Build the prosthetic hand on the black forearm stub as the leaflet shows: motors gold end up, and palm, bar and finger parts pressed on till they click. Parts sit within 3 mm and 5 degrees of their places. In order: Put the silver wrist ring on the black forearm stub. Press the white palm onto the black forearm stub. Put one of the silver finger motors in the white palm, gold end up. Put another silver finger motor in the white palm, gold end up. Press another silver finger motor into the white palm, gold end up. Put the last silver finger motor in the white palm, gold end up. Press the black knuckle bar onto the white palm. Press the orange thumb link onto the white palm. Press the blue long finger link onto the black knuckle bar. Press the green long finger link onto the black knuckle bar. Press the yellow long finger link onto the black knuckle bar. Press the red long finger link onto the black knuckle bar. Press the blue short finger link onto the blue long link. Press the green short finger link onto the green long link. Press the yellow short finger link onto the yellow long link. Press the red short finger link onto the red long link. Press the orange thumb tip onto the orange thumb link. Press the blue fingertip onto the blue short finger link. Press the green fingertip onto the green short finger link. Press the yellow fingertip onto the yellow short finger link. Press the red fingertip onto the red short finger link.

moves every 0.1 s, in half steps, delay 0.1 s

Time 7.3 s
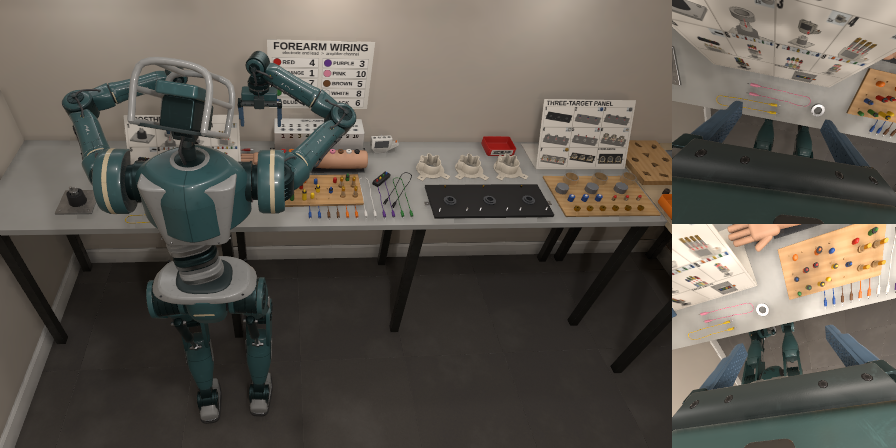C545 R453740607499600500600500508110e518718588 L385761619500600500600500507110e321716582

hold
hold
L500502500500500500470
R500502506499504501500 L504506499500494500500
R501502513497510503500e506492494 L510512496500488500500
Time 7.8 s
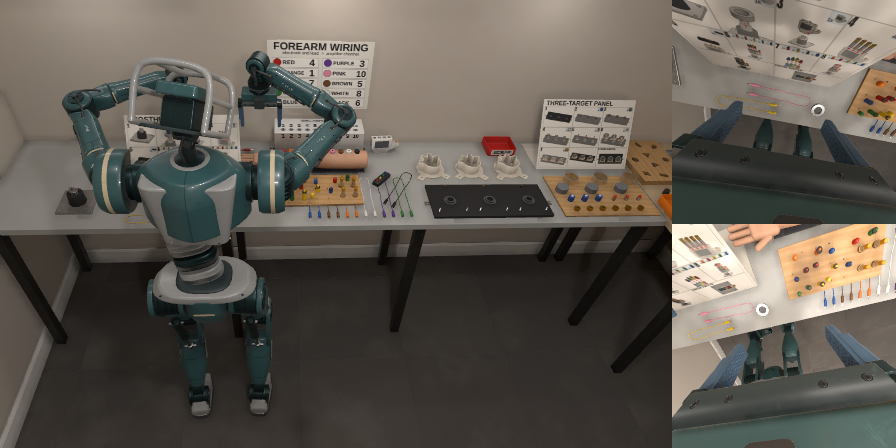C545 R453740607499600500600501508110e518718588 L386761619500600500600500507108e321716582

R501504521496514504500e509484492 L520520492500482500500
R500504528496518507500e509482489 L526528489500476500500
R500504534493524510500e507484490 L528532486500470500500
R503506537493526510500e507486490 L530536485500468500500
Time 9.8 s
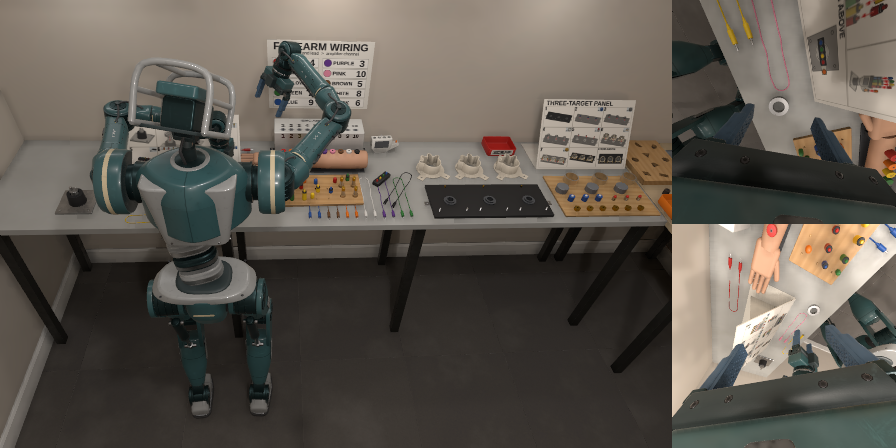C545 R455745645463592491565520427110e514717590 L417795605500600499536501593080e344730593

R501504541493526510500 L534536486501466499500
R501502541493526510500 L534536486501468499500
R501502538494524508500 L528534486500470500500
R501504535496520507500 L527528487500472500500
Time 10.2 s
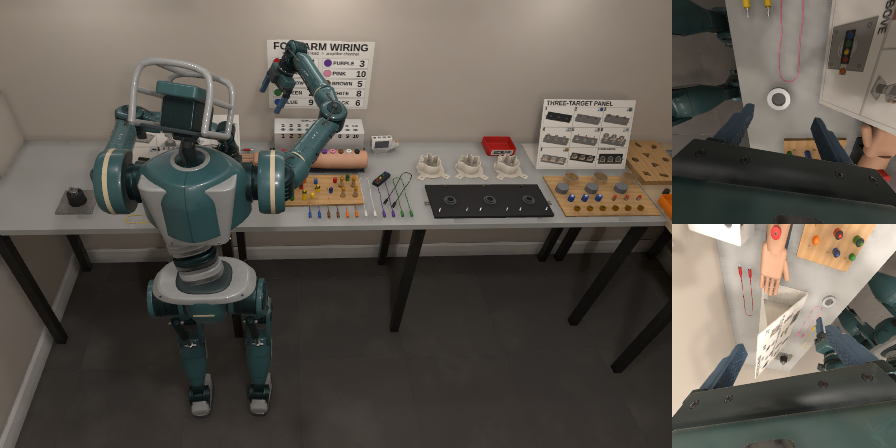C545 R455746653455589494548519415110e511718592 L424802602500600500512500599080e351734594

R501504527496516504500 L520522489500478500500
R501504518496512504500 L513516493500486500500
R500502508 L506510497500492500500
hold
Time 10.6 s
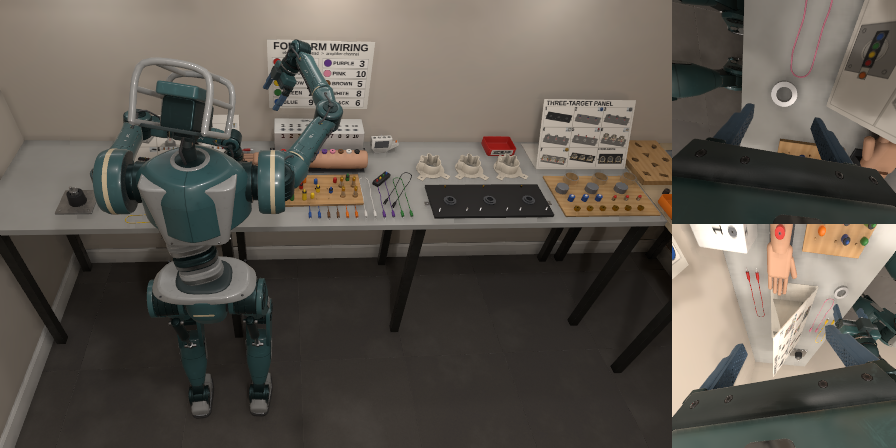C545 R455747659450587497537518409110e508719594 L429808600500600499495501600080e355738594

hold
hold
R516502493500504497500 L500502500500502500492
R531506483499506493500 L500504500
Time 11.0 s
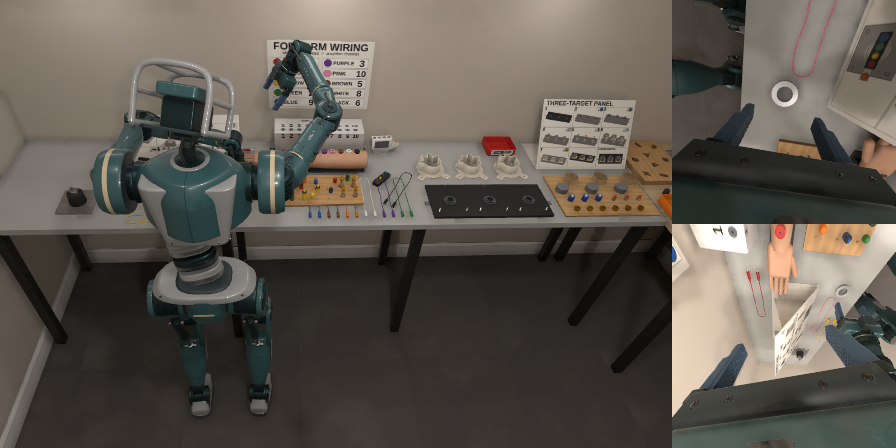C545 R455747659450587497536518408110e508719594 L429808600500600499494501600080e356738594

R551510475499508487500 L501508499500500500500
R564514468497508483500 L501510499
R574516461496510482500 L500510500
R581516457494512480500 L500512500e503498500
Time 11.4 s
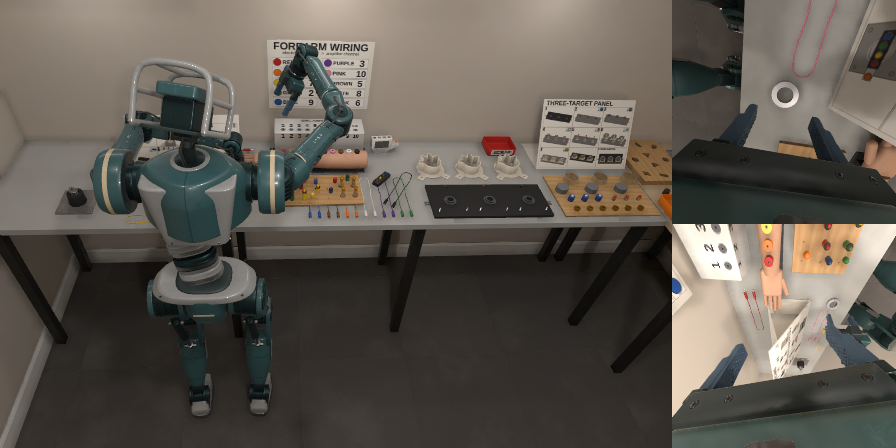C545 R467749654459591499532513406110e516719589 L429810599500600499494501600072e356739594

R584518454496512479500 L500512500
R584520454496512479500 L499512501
R584522454496512479500 L497512500
R582520455496512479500 L499512499
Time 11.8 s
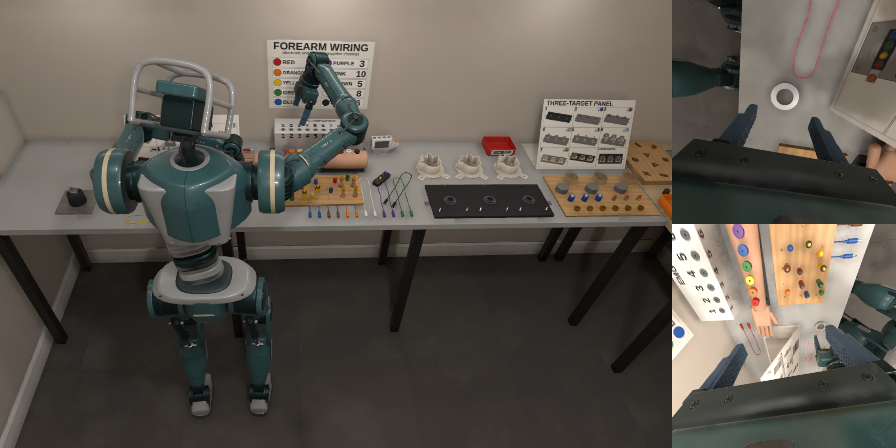C545 R485753644473596499524506403110e528720580 L429812600500600499494501600072e356739594

R581520454494512477500 L501512499
R582520452493512479500 L500514500
R585520452494512480500 L499514501
R587518451496512479500 L497512500
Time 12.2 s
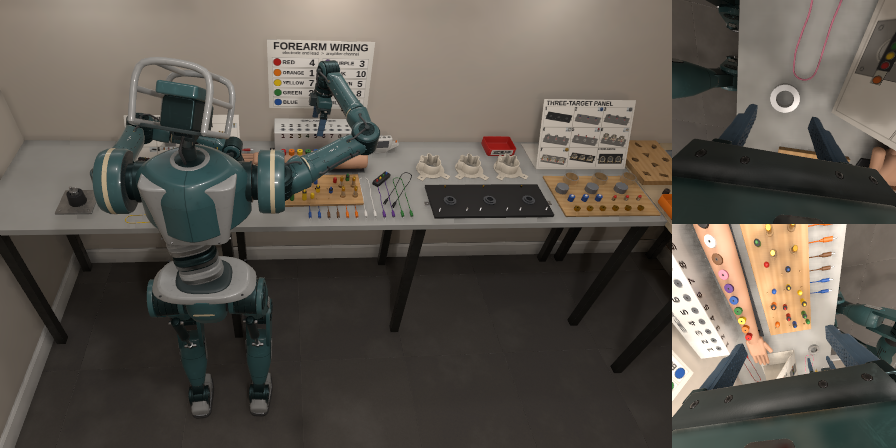C545 R502757634488599497516499401110e537721570 L429815599500600499494501600072e356740594

R585516452496512479500e530504451 L497512500
R587516454494512477500 L497512500
R588516455496512479500 L499512501
R587518454496512479500 L501512501
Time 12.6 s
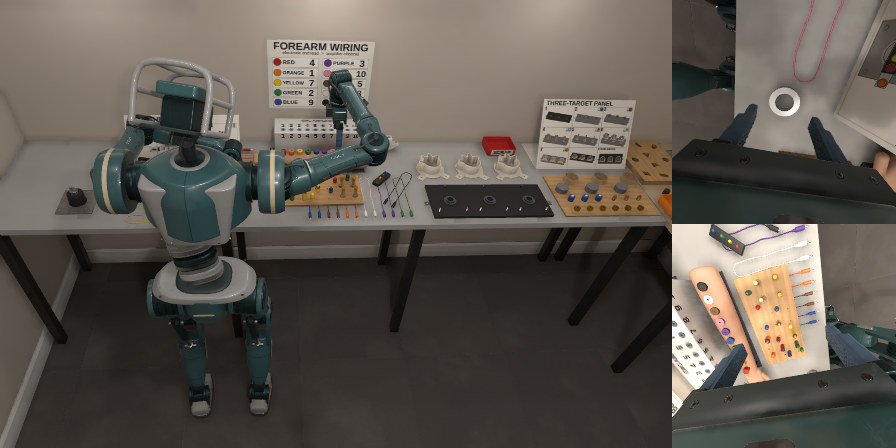C545 R521761623504600495506495400110e544723559 L428818599500600499494501600072e356742594

R587518454496512479500 L501512501
R585518452494512477500 L500512500
R588516452494512477500 L499512499
R588512452496512479500 L499512499
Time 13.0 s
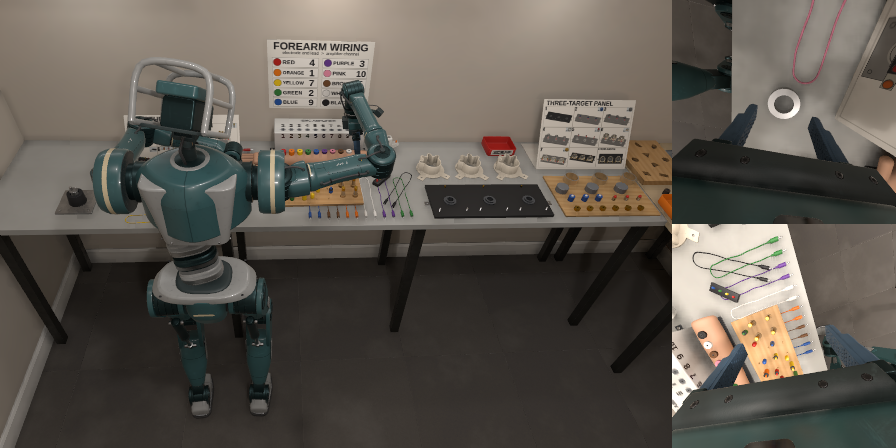C545 R539765613519598491496491400110e548727549 L428820600500600499494501600072e357743594

R588512452496512479500 L500512500
R588514452496512479500 L500512500
R587514454496512479500 L499512499
R587514454496512479500 L499512501
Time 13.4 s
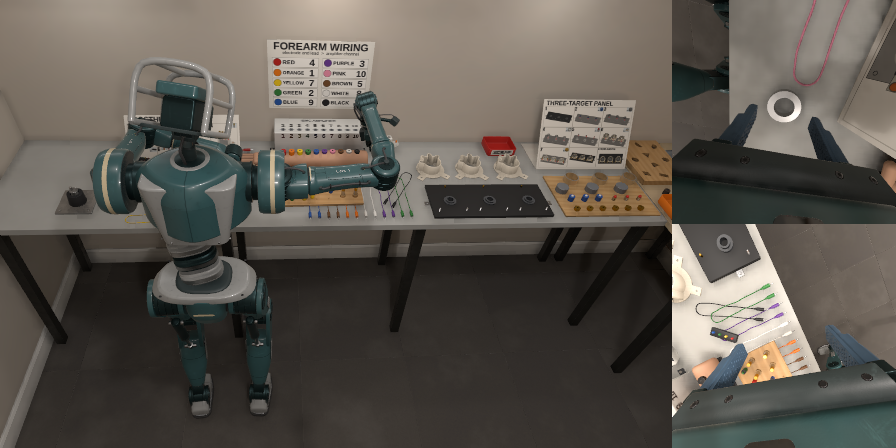C545 R558768603532593486486490402110e551730539 L428823600500600499494501600072e357745593

R585514452496512479500 L499514501
R580514452496512479500 L500512500
R574512455496512479500 L500512500
R568510461496510482500 L500510500
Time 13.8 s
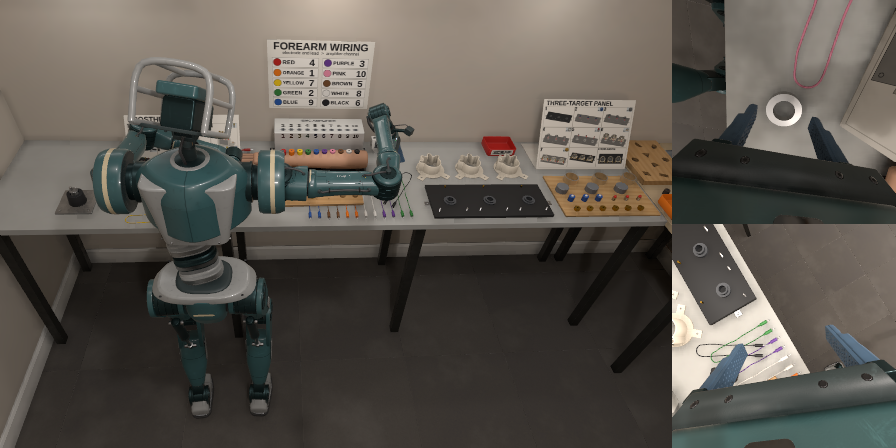C545 R576771592545587479475490404110e552732531 L428826600500600499494501600072e357746593

R554508469497508486500 L500508500
R537506478499506490500 L500506500
R518504487
hold
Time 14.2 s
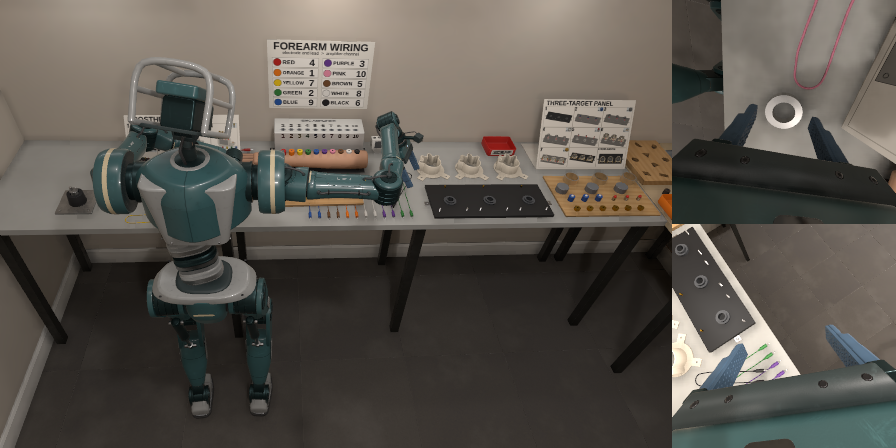C545 R586772586551582475469491405110e552733526 L428827600500600499494501600072e357747593

hold
hold
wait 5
L500502500501500499494
L500506500
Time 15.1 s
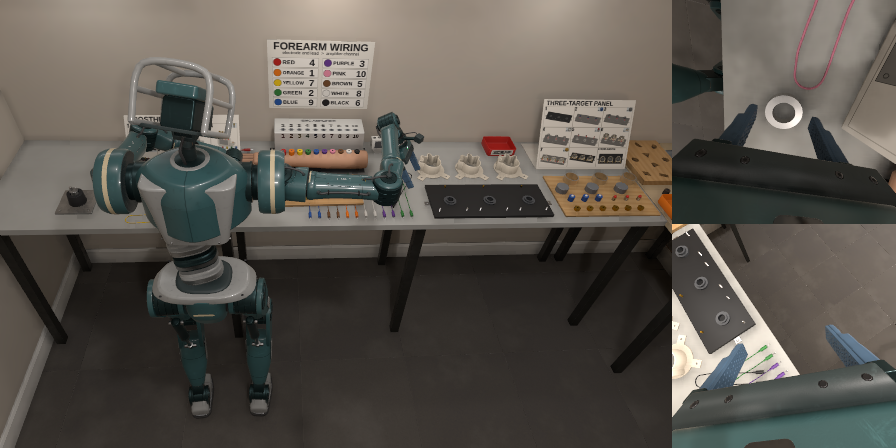C545 R586772586551582475469491405110e552733526 L428827600500600500494500600072e357747593

L500508497
L501510499
L500512500
L500512500
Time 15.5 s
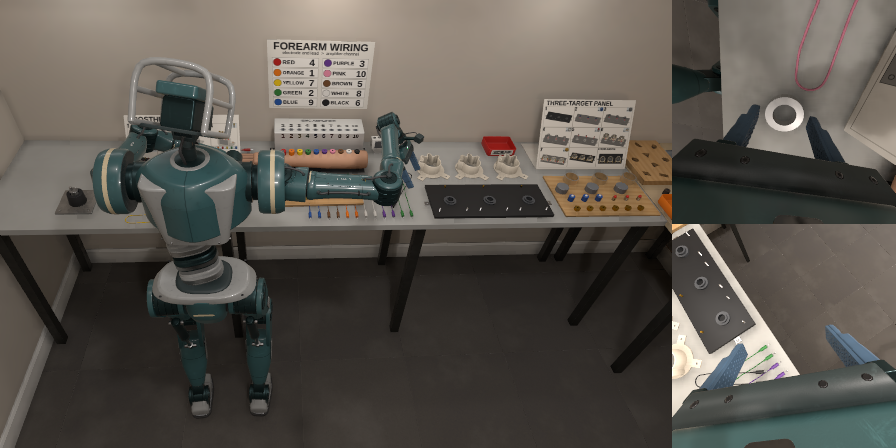C545 R586772586551582475469491405110e552733526 L428829599501600500494500600066e357748593

L500512500
L500512500
L499512499
L499512499
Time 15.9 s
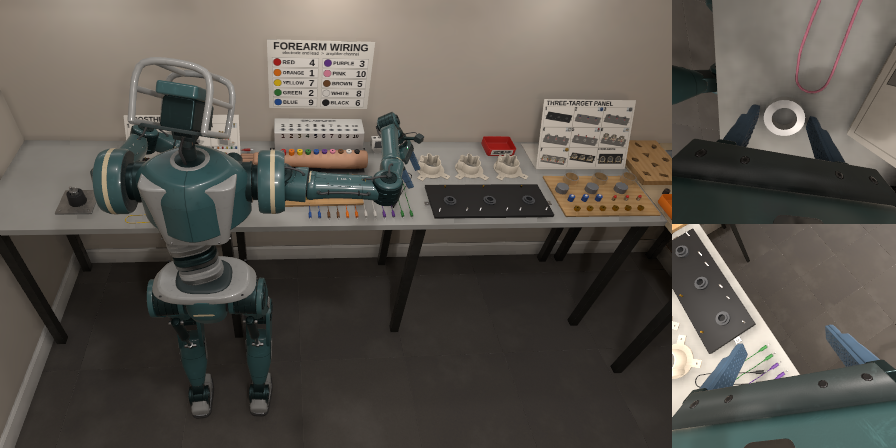C545 R586772586551582475469491405110e552733526 L428832599501600500494500600066e358750592

L499510501
L499506501
L500500500
hold
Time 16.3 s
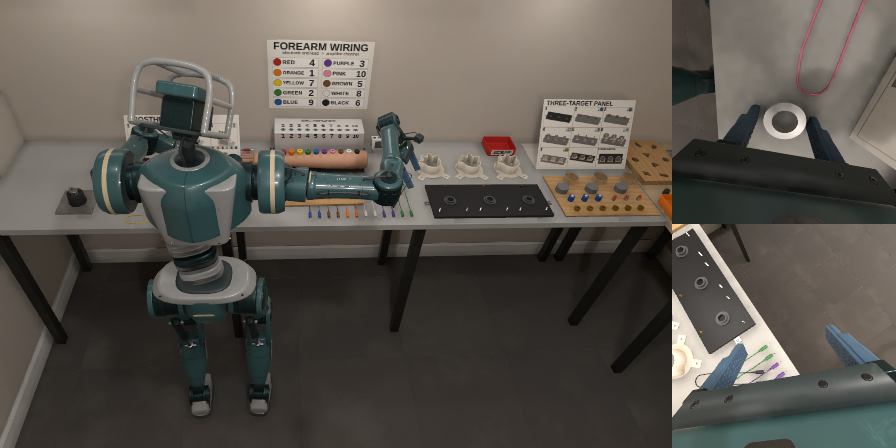C545 R586772586551582475469491405110e552733526 L428833599501600500494500600066e358751592

hold
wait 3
L500498500
L500498500500500500460
L500498500500500500460
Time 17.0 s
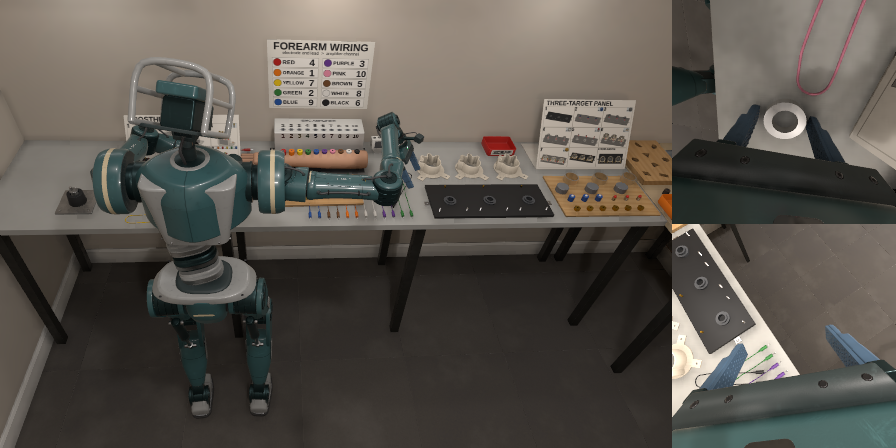C545 R586772586551582475469491405110e552733526 L428833599501600500494500600066e358751592

L500498500500500500460
L500500500500500500460
L499500501500500500490
L500500500500500500490
L500500500500500500490
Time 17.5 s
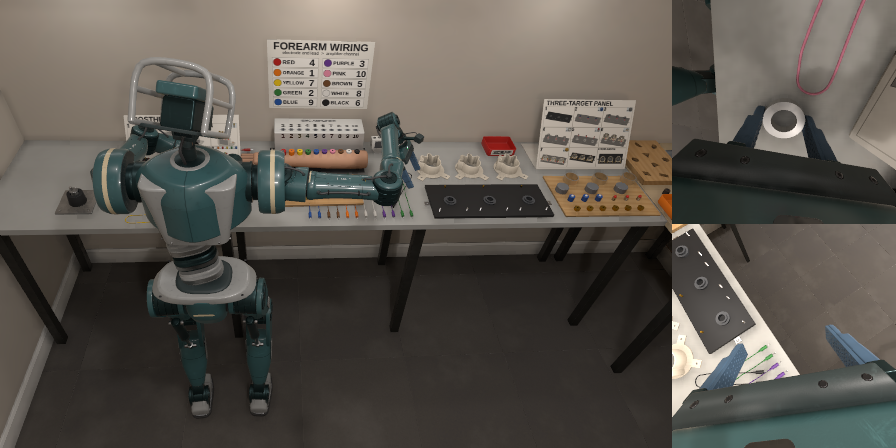C545 R586772586551582475469491405110e552733526 L428833599501600500494500600053e358750592

hold
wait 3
R492500500500496503500 L500484500
R482502501500494503500 L499464501
R473504501500490506500 L493444501
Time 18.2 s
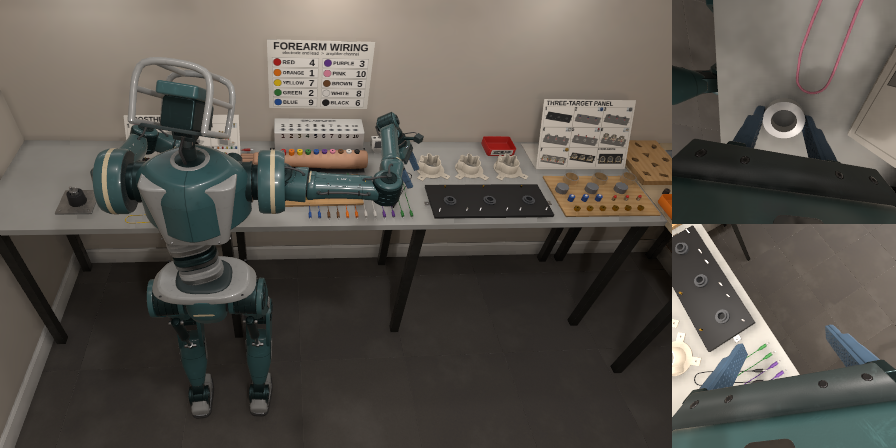C545 R585772586551583476471490405110e552733525 L428830599501600500494500600053e357750592

R465506501499486507500 L486430500
R458504500499484510500 L467424504
R453504498499484510500 L446426508
R452504500499482510500 L428438509
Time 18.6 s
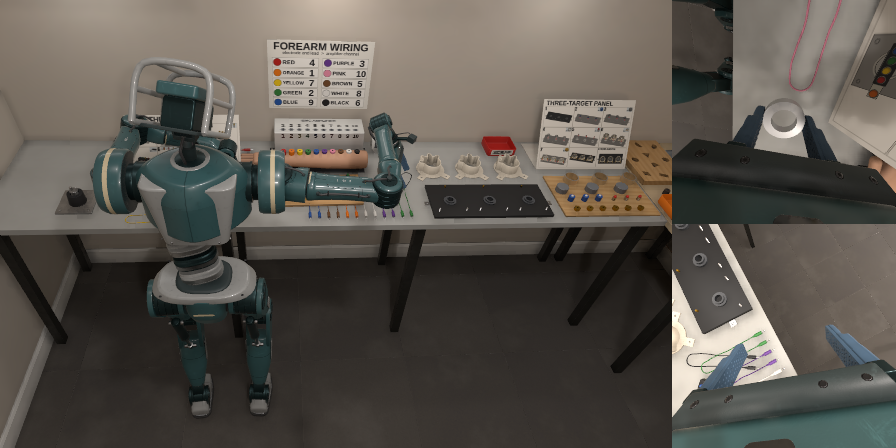C545 R577773587549585481481488402110e552733523 L423816600501600500494500600053e352742594

R450504501499482510500 L419452509
R450506501499482513500 L415458511
R449506503499482513500 L414458512
R449506503499482510500 L412458514
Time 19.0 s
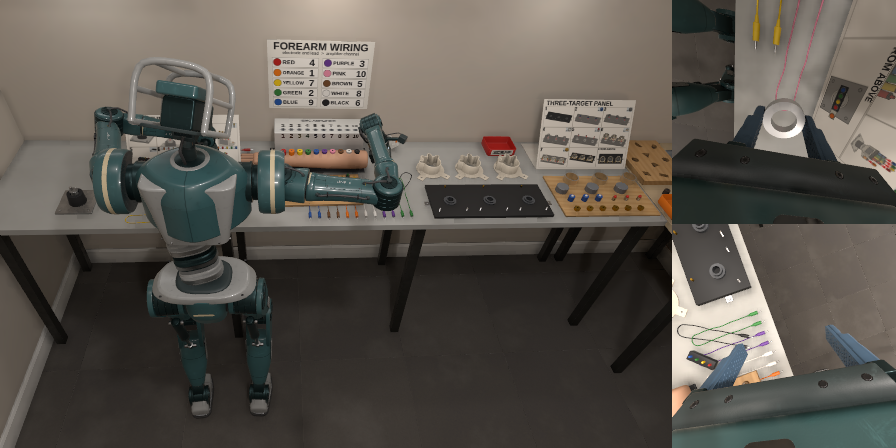C545 R567775587544589486496487401110e552733521 L405805602501600500494500600053e335734590

R448504501499482510500 L412458516
R449504500500482511500 L412460514
R449504500499484513500e500508497 L411464512
R451504498497484511500 L408470506e435478449
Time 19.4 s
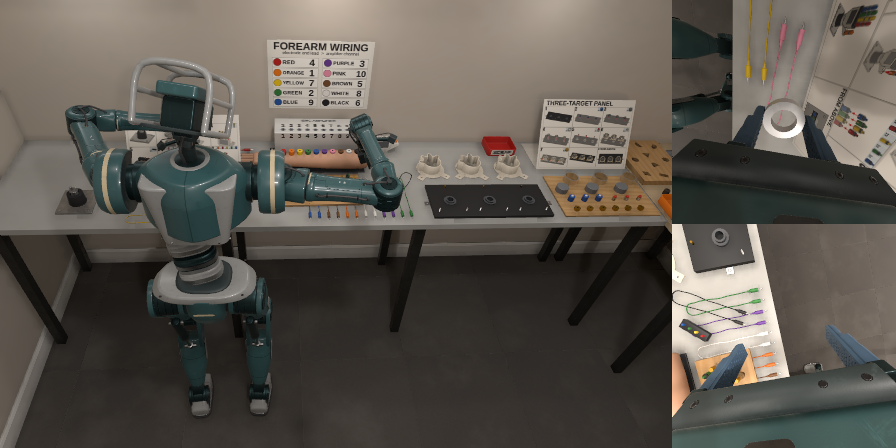C545 R556775587539592491510486401110e552733520 L386796605501600500494500600053e318729582

R450504501499482510500 L405476504
R450506501499482510500 L402482501
R451506498499482510500 L402490498
R450504501500482511500e500508503 L402492495
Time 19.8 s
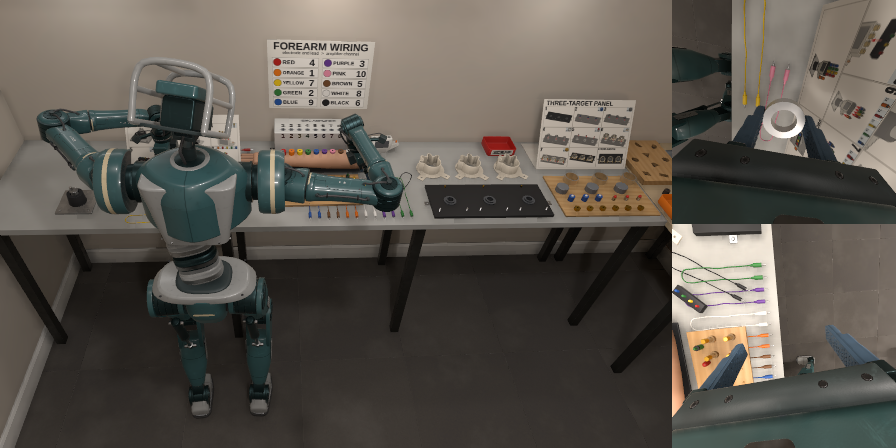C545 R545777587533594494524486404110e552733520 L366791606501600500494500600053e303726570

R452504503499482513500 L402494492e450502429
R453504501497482511500e500502508 L402496489
R452504500499482510500 L401498491e464500432
R449506500499482510500e500508508 L402500492
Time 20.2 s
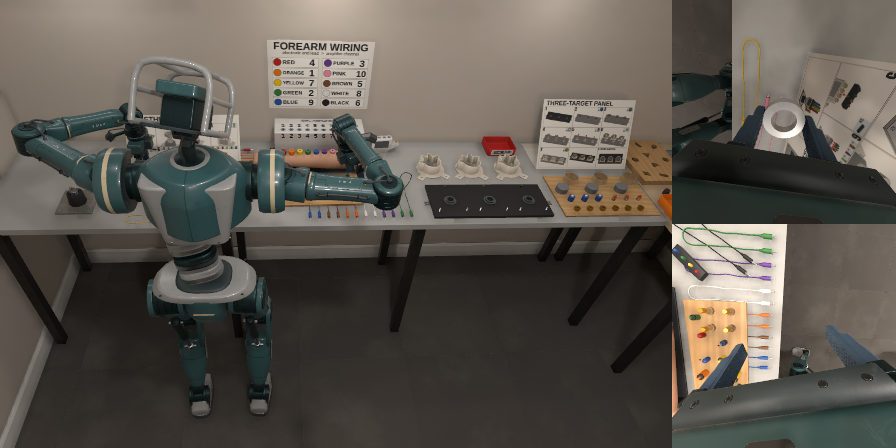C545 R535778587526597497538488408110e552733521 L345791604501600500494500600053e292727554

R450504501500482511500 L402496495
R451506498499482513500 L401498494
R452502500499482510500 L402496495
R449504500499482510500 L404498491
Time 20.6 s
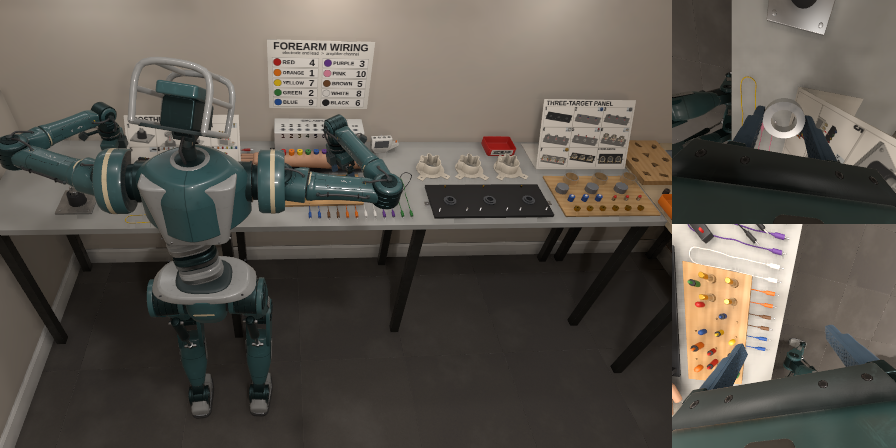C545 R524778587518598500551491414110e552734523 L324790603501600500494500600053e286729540

R448504501497482511500 L404496491
R449502500499482513500 L401494491
R452502500500482511500 L401494491
R452504497499482510500 L404496491
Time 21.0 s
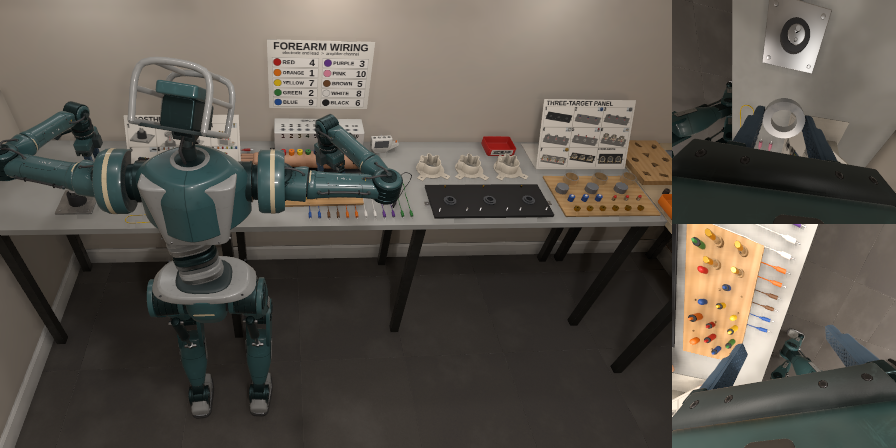C545 R513779587510599501562494422110e552732527 L303789602501600500494500600053e284730530

R451504498499482510500 L407496494
R453504498499484510500 L412496494
R459504498499486510500 L421498494
R469504500499488507500 L439500495
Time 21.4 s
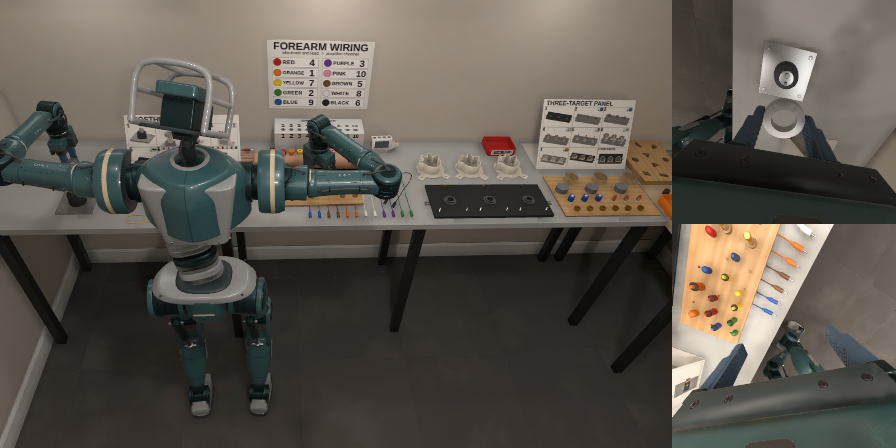C545 R503780587503600501572498431110e552732532 L283788600501600500494500600053e283731525

R477502500500492506500 L458500500
R487500499500496503500 L477498500
hold
R500500500
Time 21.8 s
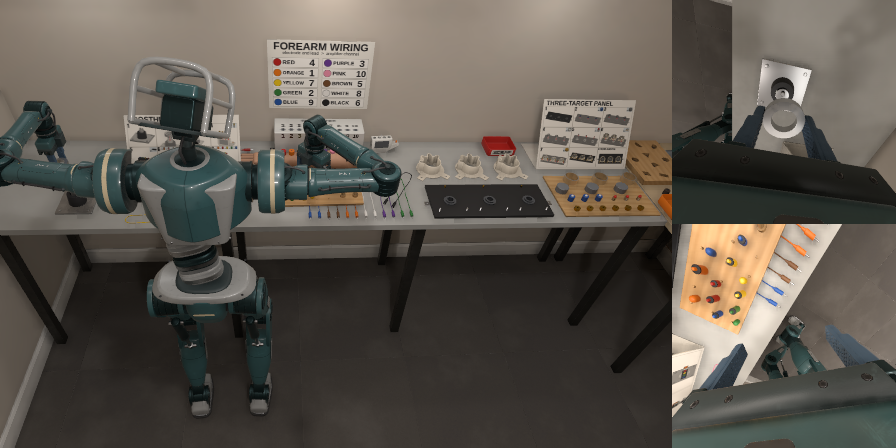C545 R499780587500600501575500434110e551731534 L275788600501600500494500600053e283731525

L501500501
hold
hold
L500508500
L501518499
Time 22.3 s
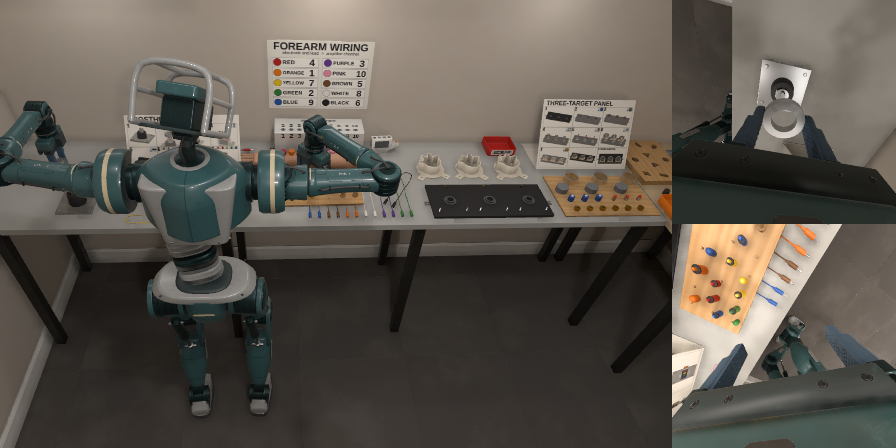C545 R499780587500600501575500434110e551731534 L276788600501600500494500600053e283731525

L504528499
L504536499
L504544499
L506550500501500501500
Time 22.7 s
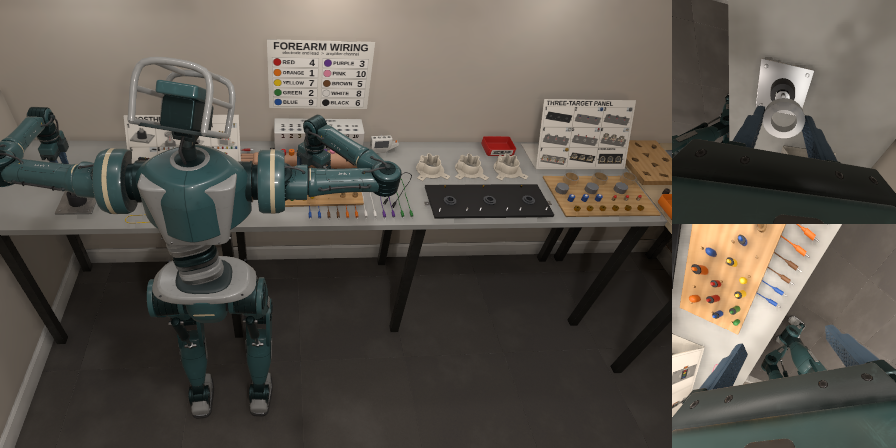C545 R499780587500600501575500434110e551731534 L276795600501600500494500600053e283731525

L506552500
Re500502500 L506550500e501498510
L506546500
L504538501
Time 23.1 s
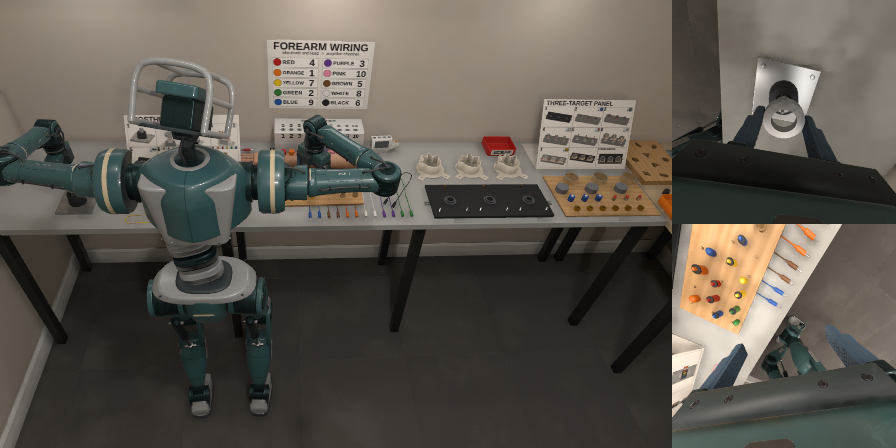C545 R499780587500600501575500434110e551731534 L277806600500600500494500600053e283732526

L501534499
L500524500
L501512501
hold
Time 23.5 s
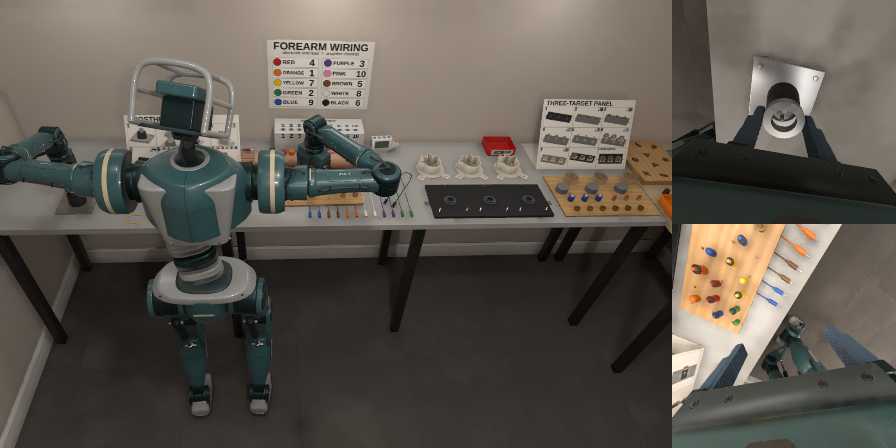C545 R499780587500600501575500434110e551731534 L278812600500600500494500600053e283733528

hold
hold
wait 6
L499504499
L500506497
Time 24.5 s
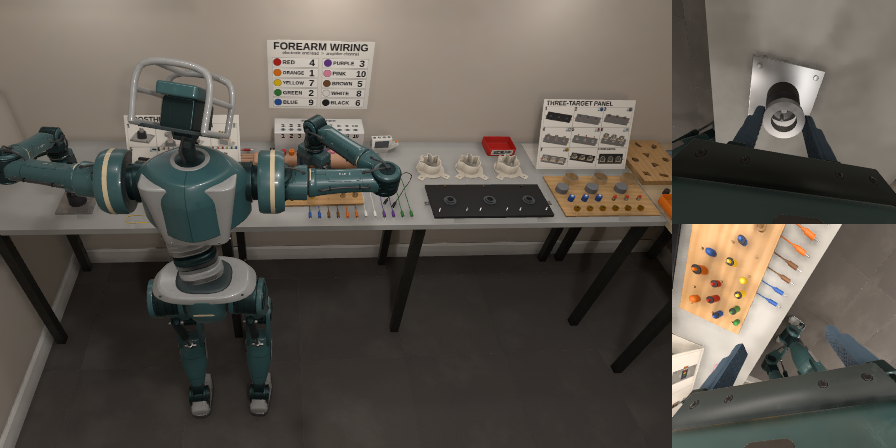C545 R499780587500600501575500434110e551731534 L278812600500600501494499600053e283733528

L500508497
L499510499
L500510500
L501510499
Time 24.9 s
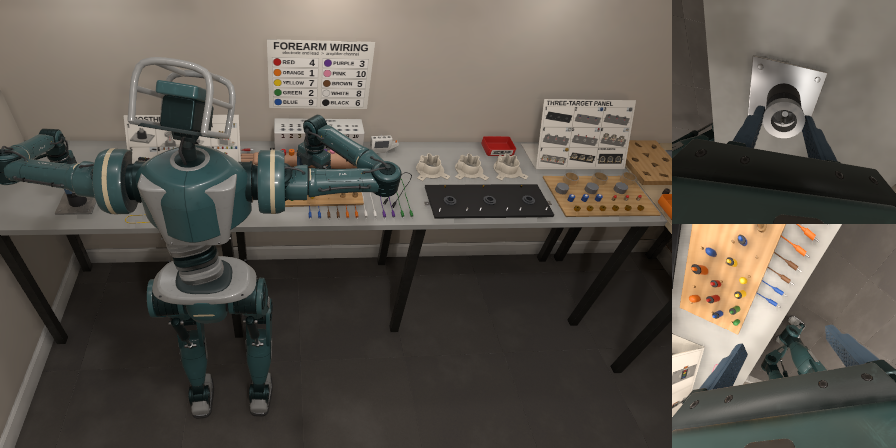C545 R499780587500600501575500434110e551731534 L278814599500600500494500600053e283733529

L500510500
L500512500
L500512500
L500512500
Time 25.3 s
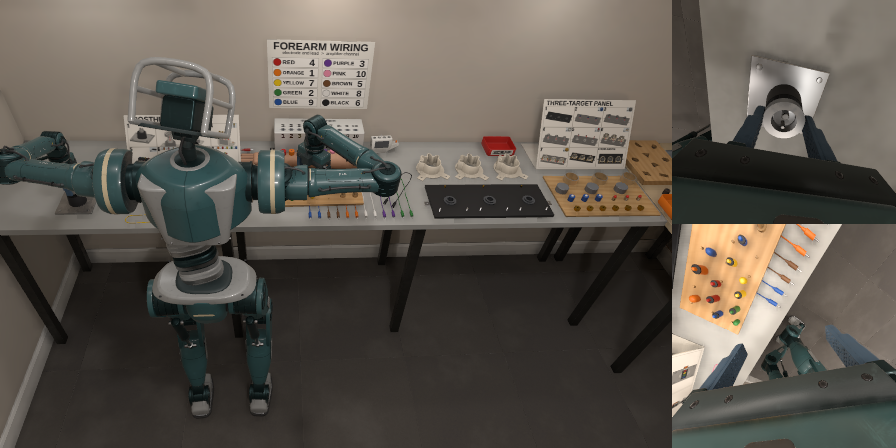C545 R499780587500600501575500434110e551731534 L278817599500600500494500600053e283734529

L500512500
L500512500
L500510500
L500510500
